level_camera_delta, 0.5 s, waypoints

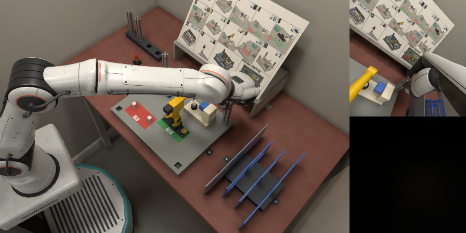R 192 814 562, 6 100 2, 73 -6 68, 3, tips 21 50 176, 22 84 178, 9 64 89, -15 61 79, -31 59 72. Base. Camera 956, 0 85 53, 100 0 0

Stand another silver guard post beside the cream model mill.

R500504496504500500497t502517495i503482494m500500500r500500500l501500500 B500500500
